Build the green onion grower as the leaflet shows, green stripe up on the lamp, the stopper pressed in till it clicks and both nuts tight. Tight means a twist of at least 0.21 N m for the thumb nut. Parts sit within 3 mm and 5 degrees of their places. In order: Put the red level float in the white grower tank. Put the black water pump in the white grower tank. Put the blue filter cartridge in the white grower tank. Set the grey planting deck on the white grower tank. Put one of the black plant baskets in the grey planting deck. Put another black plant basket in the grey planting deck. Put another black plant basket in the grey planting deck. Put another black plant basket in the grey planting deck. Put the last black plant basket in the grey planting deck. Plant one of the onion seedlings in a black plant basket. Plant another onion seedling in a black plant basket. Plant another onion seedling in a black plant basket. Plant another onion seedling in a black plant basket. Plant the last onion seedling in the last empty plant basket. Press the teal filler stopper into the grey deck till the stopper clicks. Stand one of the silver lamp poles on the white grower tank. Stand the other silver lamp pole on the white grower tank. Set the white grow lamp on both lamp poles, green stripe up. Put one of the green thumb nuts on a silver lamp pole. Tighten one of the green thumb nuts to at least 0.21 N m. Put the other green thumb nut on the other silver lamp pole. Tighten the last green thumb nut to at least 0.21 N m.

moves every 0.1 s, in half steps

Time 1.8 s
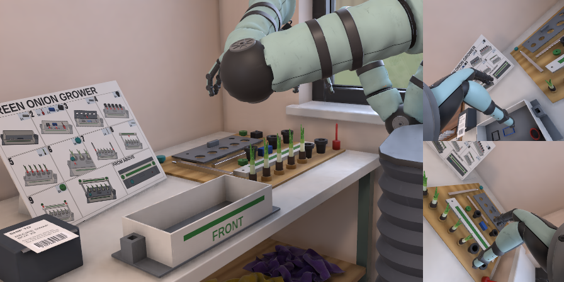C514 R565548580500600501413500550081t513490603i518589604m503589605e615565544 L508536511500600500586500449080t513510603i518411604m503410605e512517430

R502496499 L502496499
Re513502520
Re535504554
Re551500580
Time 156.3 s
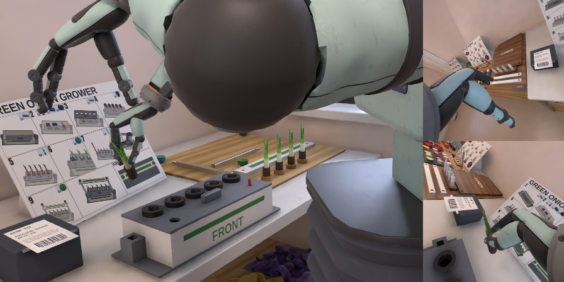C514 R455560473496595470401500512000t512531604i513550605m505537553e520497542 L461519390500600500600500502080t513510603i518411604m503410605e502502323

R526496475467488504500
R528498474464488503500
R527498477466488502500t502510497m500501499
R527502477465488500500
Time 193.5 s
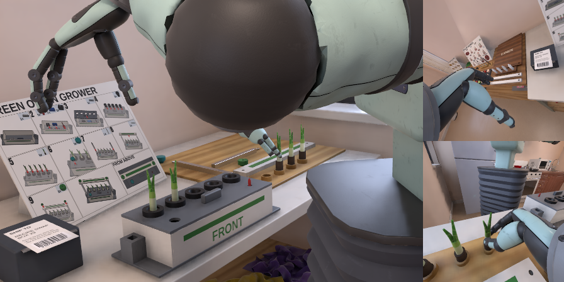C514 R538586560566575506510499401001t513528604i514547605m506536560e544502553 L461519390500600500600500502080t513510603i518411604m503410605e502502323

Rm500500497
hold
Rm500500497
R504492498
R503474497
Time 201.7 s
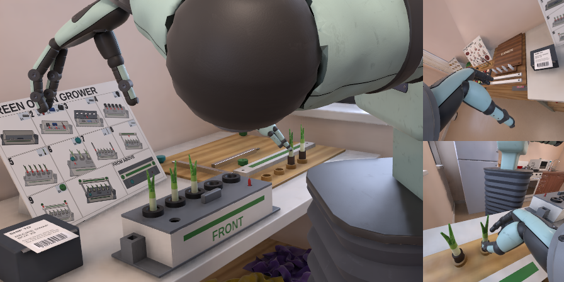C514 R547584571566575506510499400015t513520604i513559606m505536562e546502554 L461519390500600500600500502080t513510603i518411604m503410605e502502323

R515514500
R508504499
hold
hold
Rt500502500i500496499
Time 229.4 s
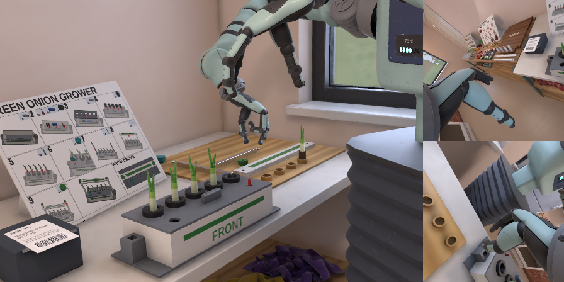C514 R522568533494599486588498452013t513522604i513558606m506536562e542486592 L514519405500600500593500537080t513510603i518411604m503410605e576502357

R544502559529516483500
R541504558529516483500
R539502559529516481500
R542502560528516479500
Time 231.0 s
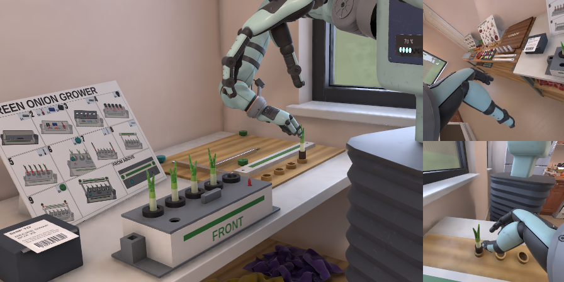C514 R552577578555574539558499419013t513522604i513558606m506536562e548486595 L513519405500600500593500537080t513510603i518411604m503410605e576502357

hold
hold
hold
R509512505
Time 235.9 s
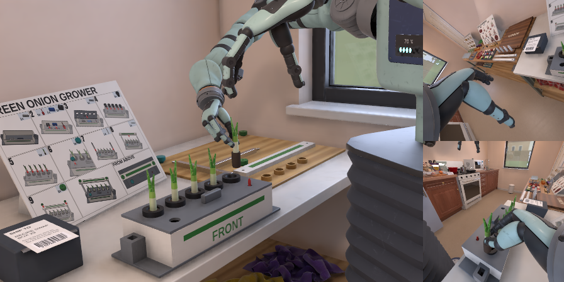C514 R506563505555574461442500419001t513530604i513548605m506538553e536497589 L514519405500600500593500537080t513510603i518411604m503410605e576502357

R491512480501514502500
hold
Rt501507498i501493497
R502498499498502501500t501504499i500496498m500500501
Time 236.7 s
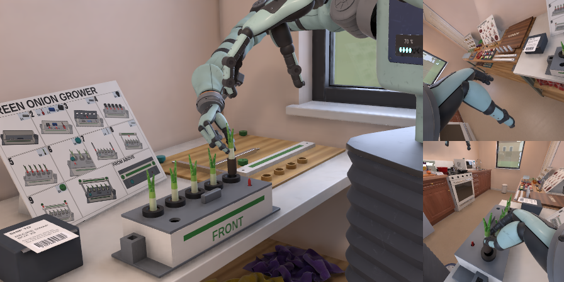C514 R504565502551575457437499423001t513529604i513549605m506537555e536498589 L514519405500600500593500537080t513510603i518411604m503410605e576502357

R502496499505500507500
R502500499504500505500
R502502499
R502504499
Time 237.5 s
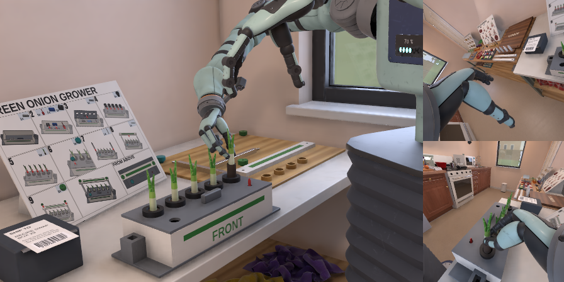C514 R504568502549577460437500423001t513529604i514549606m506537556e535499588 L514519405500600500593500537080t513510603i518411604m503410605e576502357

hold
hold
hold
R503514501
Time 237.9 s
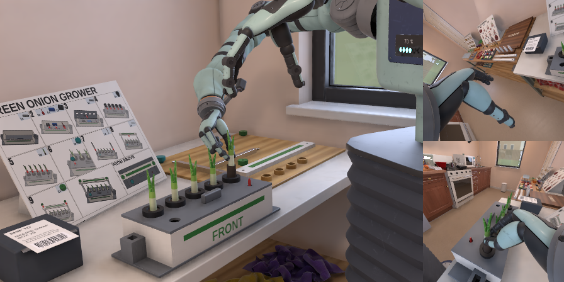C514 R504569502549578460437500423001t513529604i514549606m506537556e535499588 L514518405500600500593500537080t513510603i518411604m503410605e576502357

R503528501
R501528502
R501522502t501504499i501496498
R502510499t500501500i500499500
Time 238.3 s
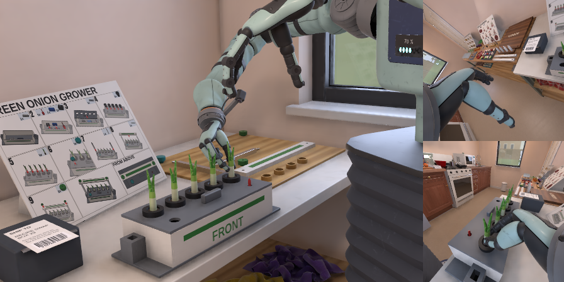C514 R504575502549577460437500423001t514529604i514549605m506537556e534504587 L513519405500600500593500537080t513510603i518411604m503410605e576502357

Rt500499500i500501500
R504496498t500499500i500501500
Rt500498500i500502500
Rt500498500i500503500
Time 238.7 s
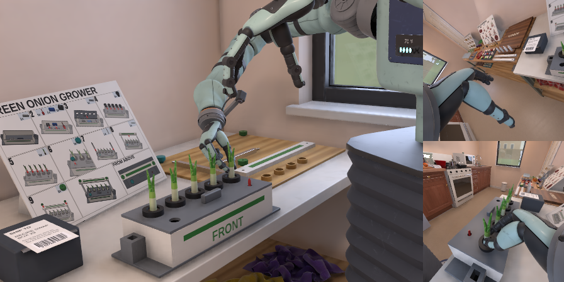C514 R504575502549577460437500423004t513527605i514551606m506537556e534504587 L514518405500600500593500537080t513510603i518411604m503410605e576502357

Rt500494500i499507500m500500501
Rt499494500i499508500m500499503
Ri499506500
Rt500497500m500499503
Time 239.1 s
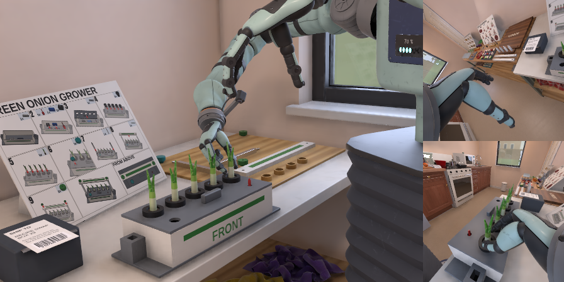C514 R504575502549577460437500423013t513521605i513558606m506536558e534504587 L514519405500600500593500537080t513510603i518411604m503410605e576502357

Rm499501504
Rt500499500m499500502
R501494502m500500502
R491482509498500501500m500501502
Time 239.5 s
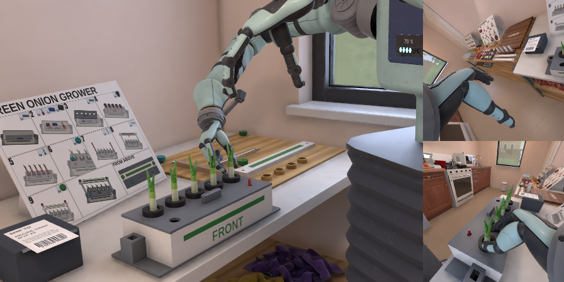C514 R503574503549577460437499423014t513520605i513559606m505536561e534504587 L514519405500600500593500537080t513510603i518411604m503410605e576502357

R481468517m500501501
R481468517m500501501
R485474511
R494486507
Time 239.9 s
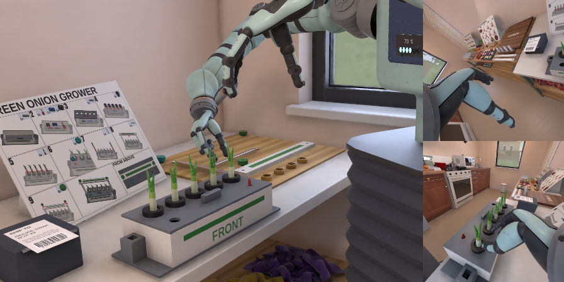C514 R499569506549577459437499423015t513520605i513559606m505537562e535501588 L514518405500600500593500537080t513510603i518411604m503410605e576502357

R501494502
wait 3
Rt500496501i500504501m500500504
Rt500487501i500514501m499502517
Rt500477500i503523500m498519535
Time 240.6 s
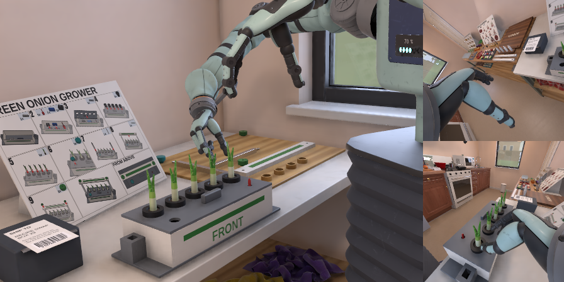C514 R499569506549577459437499423026t513513606i513567607m505536573e535500588 L514519405500600500593500537080t513510603i518411604m503410605e576502357

Rt500474498i506524498m498541538
Rt500480498i505517498m499550526
Ri505509498m502533509
Rm502519500
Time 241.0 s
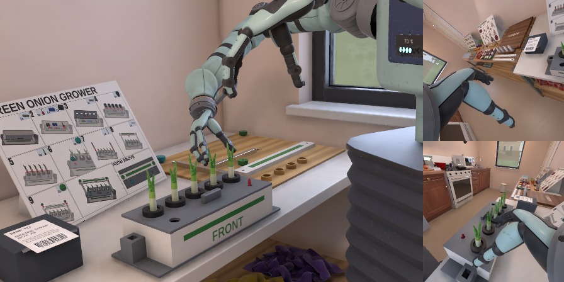C514 R499569506549577459437499423081t513490604i519588605m504584606e535500588 L514519405500600500593500537080t513510603i518411604m503410605e576502357

hold
hold
hold
hold
R493500523503504503500t500507501i500498500m500497500
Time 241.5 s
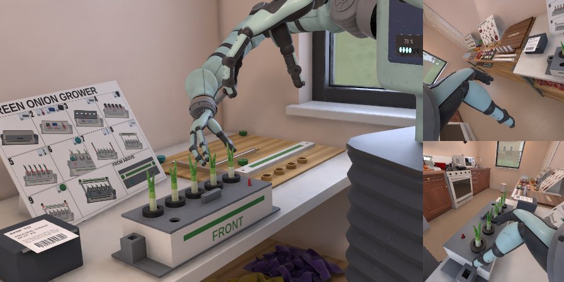C514 R499569506549577459437499423081t513490603i520588605m505589605e535500588 L514519405500600500593500537080t513510603i518411604m503410605e576502357

R482502547508510508500t500512501i500492501m500492500
R471502568509516511500t500516501i500488500m500488500
R463504584513522514500t500513500m500488500
R459504595515524515500t500512500m500488500
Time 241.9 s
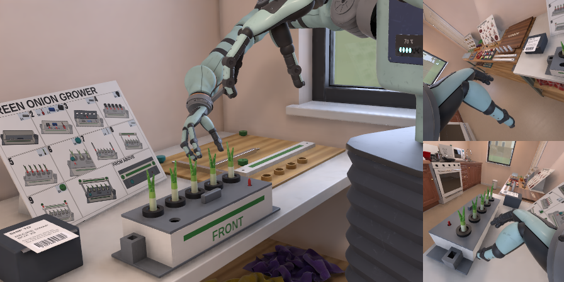C514 R492570521537584460428499431060t513505605i520575606m505578605e540495592 L514519405500600500593500537080t513510603i518411604m503410605e576502357

R457504596517522514500t500507500i500495499m500488500
R456506594516522512500t500505500m500495500
R456508594516524512500i500494500m500495500
R457512596518524512500i500495500m500497500
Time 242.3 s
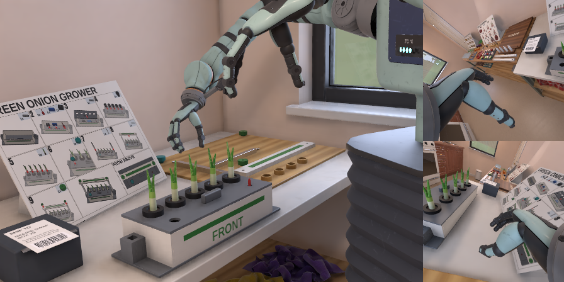C514 R481573542522591465417499444045t513512604i520570605m505569605e544491594 L514519405500600500593500537080t513510603i518411604m503410605e576502357

R457512596520524511500t500499500i500499500m501500500
R459510595520524511500t500504500i500498500m500498500
R462508591520524511500t500501500i500498500m500499500
R461508589521524508500t500502500i500498500m500498500
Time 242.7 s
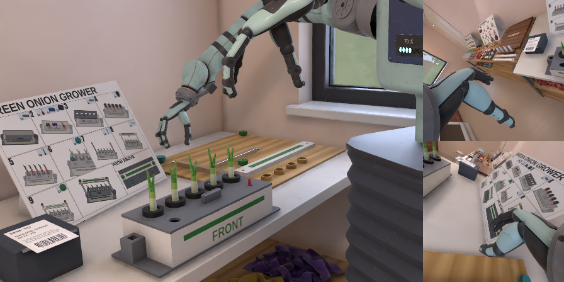C514 R471576564510596476408499460040t513514604i520567605m505566605e545490594 L514518405500600500593500537080t513510603i518411604m503410605e576502357

R457510591521524508500t500499500i500498500
R456512594521524508500
R457514591522524506500
R460518583522524506500
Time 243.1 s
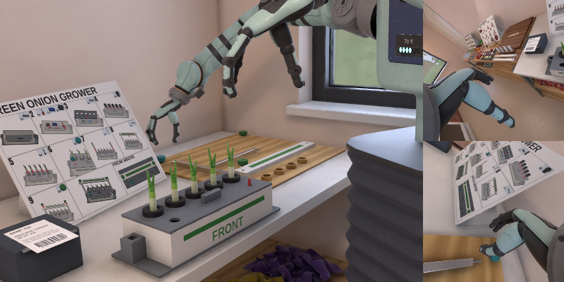C514 R461579585502599490403500477040t513513604i520566605m505565605e542495593 L514518405500600500593500537080t513510603i518411604m503410605e576502357

R467522569519522504500
R480522544515514504500
R492518521510508502500
R499510507
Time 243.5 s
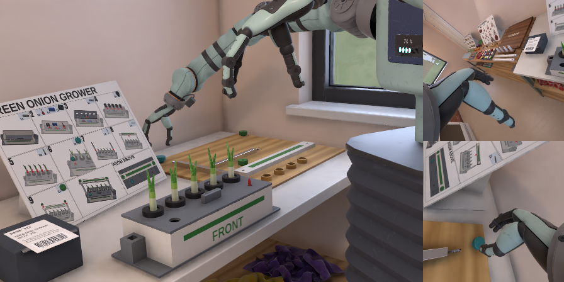C514 R456585597500600500401500489040t513513604i520566605m505565605e538500590 L513519405500600500593500537080t513510603i518411604m503410605e576502357

hold
hold
hold
R505510502
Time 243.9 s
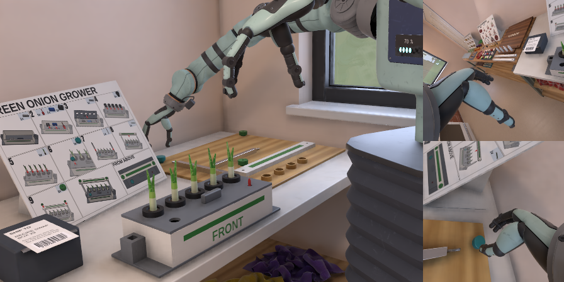C514 R456586597500600501401500489040t513513604i520566605m505565605e538500590 L514518405500600500593500537080t513510603i518411604m503410605e576502357

R508524503500502500500
R507530501
R504530500
R504522498
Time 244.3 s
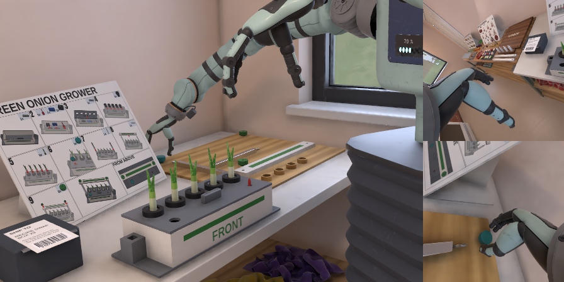C514 R456593598500600500401500490040t513513604i520566605m505565605e537506589 L514519405500600500593500537080t513510603i518411604m503410605e576502357

R504512498
R504504498
R504498498
hold
Rt500505500i500495500m500495500
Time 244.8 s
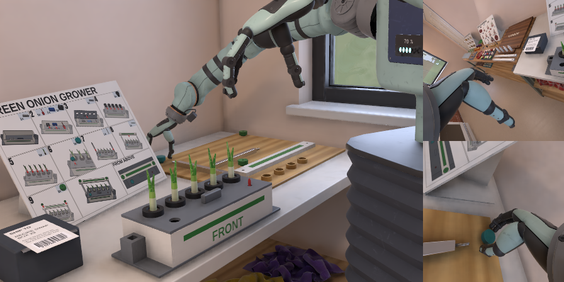C514 R457595597500600501401500490040t513513604i520566605m505565605e537508589 L514519405500600500593500537080t513510603i518411604m503410605e576502357

hold
Ri500495500m500495500
Rt500504500i500495500m500495500
Rt500504500i500495500m500495500
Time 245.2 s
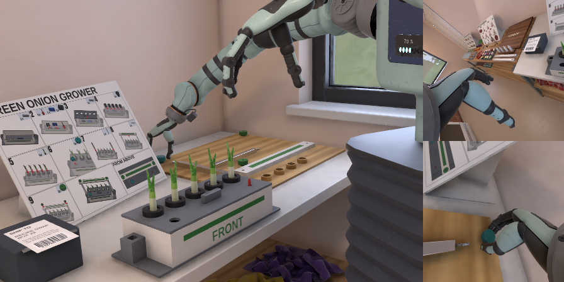C514 R456595597500600501401500490029t513518605i520560605m505560605e537508589 L514519405500600500593500537080t513510603i518411604m503410605e576502357

Rt500504500i500495500m500495500
Rt500499500i500495500m500497500
Rt500506499i500498499m500498499
Rt501513497i500496499m500496498
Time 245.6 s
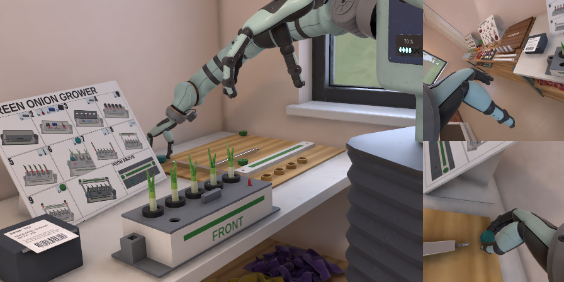C514 R457595597500600501401500490025t513518605i520556605m505556605e537508589 L514519405500600500593500537080t513510603i518411604m503410605e576502357

Rt501519495i499495498m500494497
R502482499t501517495i499493498
R502458499501496502500i499491498m499491497
R504432498500492500500
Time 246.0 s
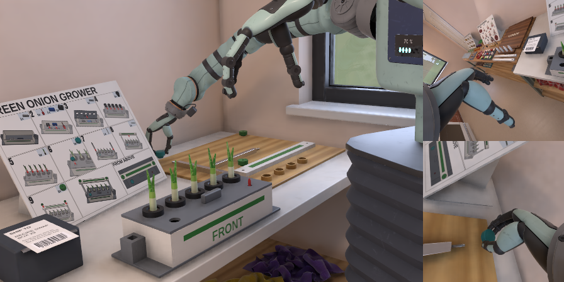C514 R456589598499600501401499488023t513521604i520557605m505557605e538505589 L513519405500600500593500537080t513510603i518411604m503410605e576502357

R505406496500488500500t501515496
R504390494498482501500
R505386491498480501500
R506390480500478500500
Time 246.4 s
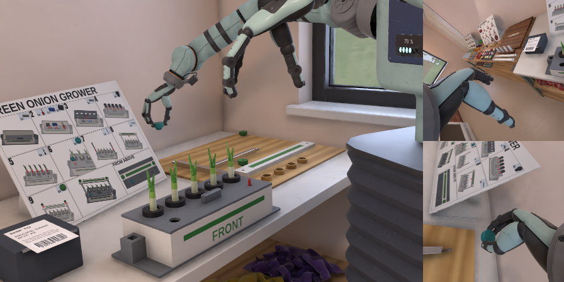C514 R457566596499600501403499475023t513521604i520556605m505556605e542490592 L514518405500600500593500537080t513510603i518411604m503410605e576502357

R510396458499472498500
R513410435497468499500
R516432412497466499500
R516456399499466498500
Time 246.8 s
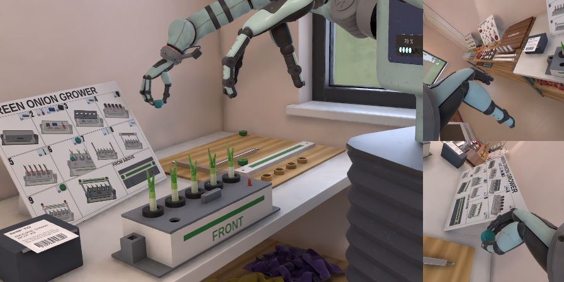C514 R460550581499600501412499453023t513521604i520556605m505556605e546478593 L514519405500600500593500537080t513510603i518411604m503410605e576502357

R518476393500466500500
R519488391498466501500
R521494390497468499500
R520494388499468498500
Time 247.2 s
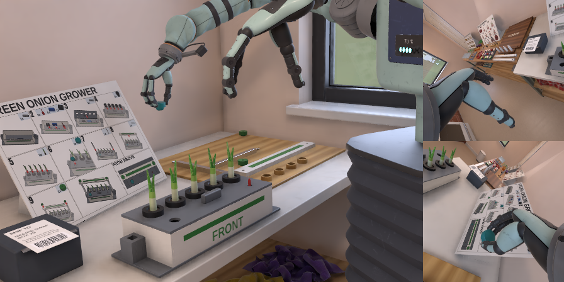C514 R463548557499600501426500433023t513521604i520556605m505556605e545478592 L514519405500600500593500537080t513510603i518411604m503410605e576502357

R520496388500468500500
R519496389498470501500
R518494392497470499500
R519494391500470500500
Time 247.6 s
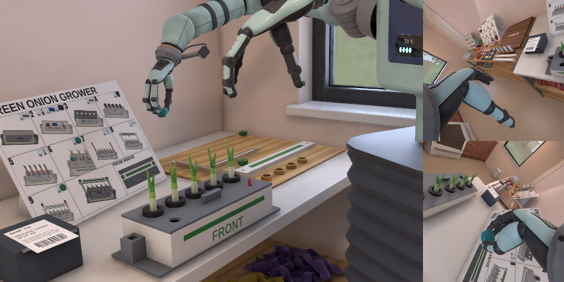C514 R467548533499600500444500417023t513521604i520556605m505556605e539483590 L514519405500600500593500537080t513510603i518411604m503410605e576502357

R521494390500470500500
R519494391498470501500
R518496392498468501500
R518498392500468500500
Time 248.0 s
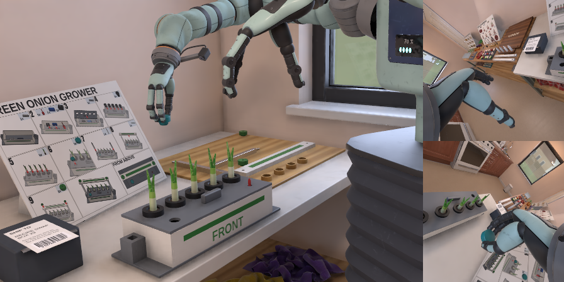C514 R471548509499600500465500406023t513521604i520556605m505556605e529490583 L514519405500600500593500537080t513510603i518411604m503410605e576502357

R515496391500470500500
R515494391498470501500
R516494392498470501500e444520428
R518498392500470500500
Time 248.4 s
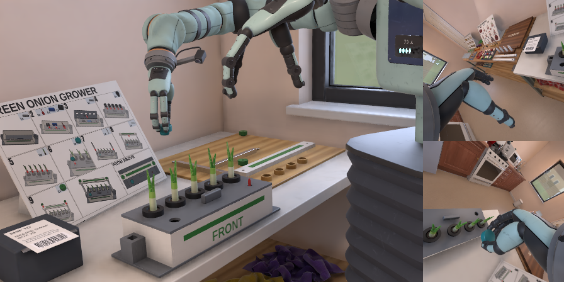C514 R473548485499600500488500401023t513521604i521556605m505556605e517496570 L514519405500600500593500537080t513510603i518411604m503410605e576502357

R519502391500470500500
R520510393498468501500
R520524397498468501500
R518544407498468501500
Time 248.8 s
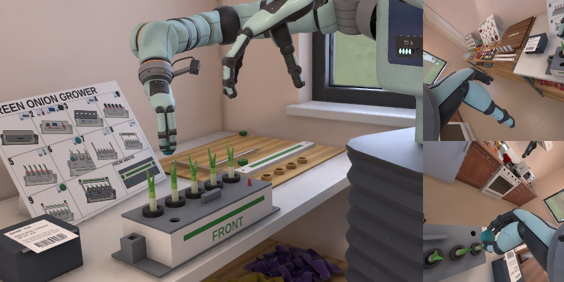C514 R477552461500600500513500401023t513521604i521556605m505556605e507502550 L514519405500600500593500537080t513510603i518411604m503410605e576502357

R515568421499468503500
R512584444499472503500
R508588473500478500500
R505572491500484500500
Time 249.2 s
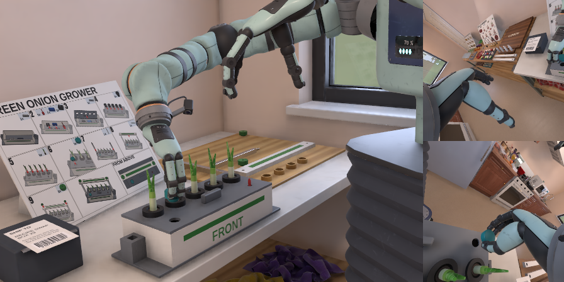C514 R479571451500600500533500405023t513521604i521556605m505556605e505512534 L514519405500600500593500537080t513510603i518411604m503410605e576502357

R504548498499490503500
R503526501t501516496i498491497m501493498
hold
hold
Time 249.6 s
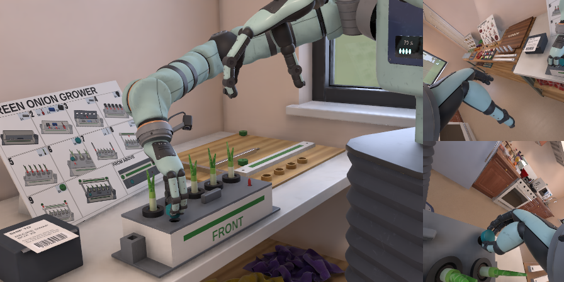C514 R479576451499600499535500407023t513520604i520556605m506556605e506516531 L514518405500600500593500537080t513510603i518411604m503410605e576502357

hold
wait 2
R502496504
hold
hold
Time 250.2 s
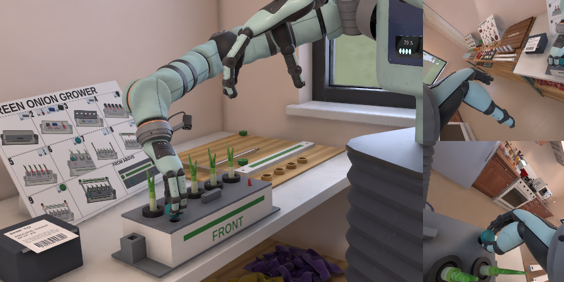C514 R478576451499600499535500406023t513520604i520556605m506556605e506516531 L514519405500600500593500537080t513510603i518411604m503410605e576502357

R503498501
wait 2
R503500503
R503506503499498498500
R503512503
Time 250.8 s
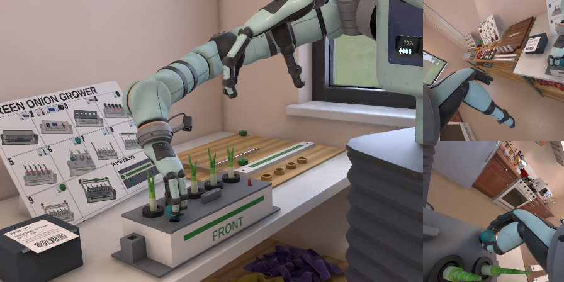C514 R479577451500600499536499407023t513520604i520556605m506556605e506517531 L514519405500600500593500537080t513510603i518411604m503410605e576502357

R503516503500500500500
R503514501
R503512501
R503506501
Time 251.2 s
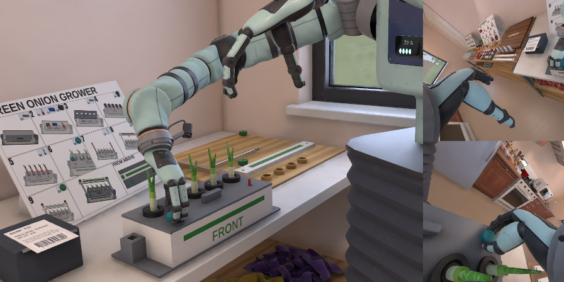C514 R479580451500600499536499407023t513520604i520555605m506556605e507518531 L514518405500600500593500537080t513510603i518411604m503410605e576502357

hold
hold
R500498500
hold
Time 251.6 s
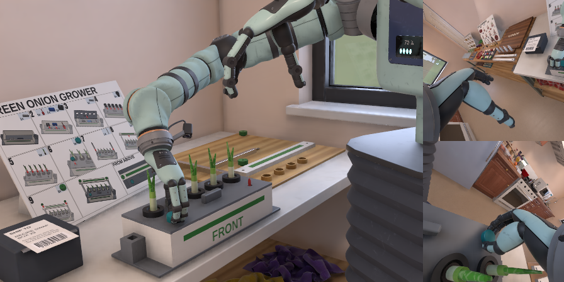C514 R479580451500600499536499407023t513520604i520555605m506556605e507518530 L514519405500600500593500537080t513510603i518411604m503410605e576502357

hold
R503498501
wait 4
Rt502516496i498492498
Rt501508499i499496499m500497499
Rt500499500i501500500m500500501
Ri500501500m500501500
Rt500499500i500502500m500502500
Rt500498500i500502500m500502500
Rt500497500i500503500m500504500
Rt500493500i500507500m500509500
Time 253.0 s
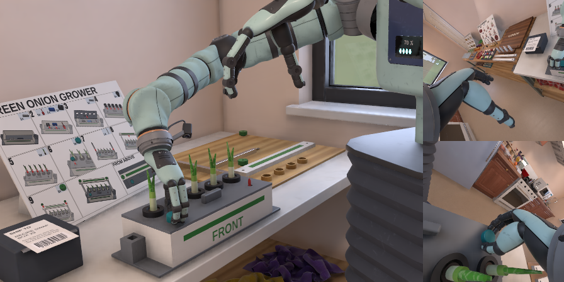C514 R479580451500600499536499407029t513517605i520558605m506558605e507518530 L514519405500600500593500537080t513510603i518411604m503410605e576502357

Rt500493499i500507500m500510499
Rt500493499m500509499
R503496501t500501500i499500500m500503500
R503482501t500506500i500495500m500497500
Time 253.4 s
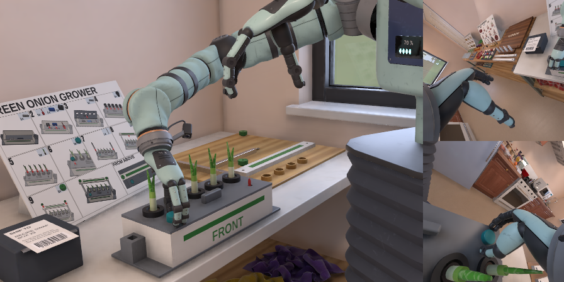C514 R479580451500600499536499407044t513510604i520565605m506568605e507518530 L514519405500600500593500537080t513510603i518411604m503410605e576502357

R503462501500502500500t500507501i500495500m500490501
R504434500500506500500i500495500m500495500
R505410502502510499500t500504500m500495500
R506398513501514497500t500500499i500501500m500499500
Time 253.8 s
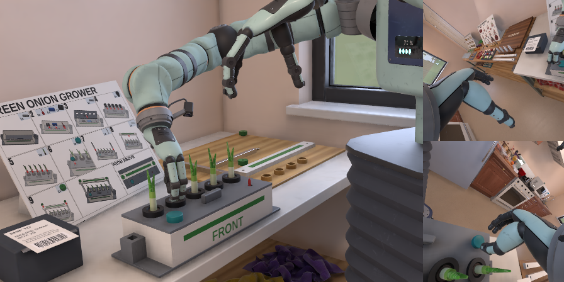C514 R479567451500600500532500405030t513517605i520559605m506561605e505511534 L514519405500600500593500537080t513510603i518411604m503410605e576502357

R503398527500518496500t500505499i500498500m500497500
R501418552500522496500t500502500i500499500
R501448581500526496500t500503500i500498500
R501478602500526496500t501509499i499495499m500495499
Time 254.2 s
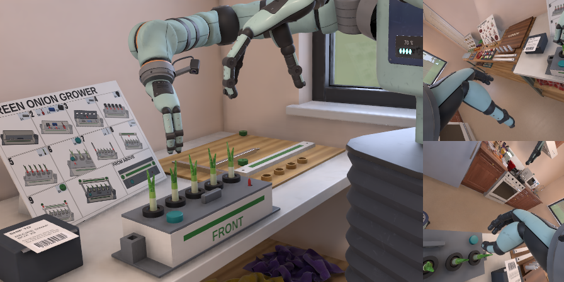C514 R479550462502600500515499401025t513520604i520558605m506558605e507501549 L514519405500600500593500537080t513510603i518411604m503410605e576502357

R500504609500524496500t500501500i500499500m500499500
R498520610500522496500t500499500i500501500m500501500
R499528607501522497500t499496501
R502530604501520497500
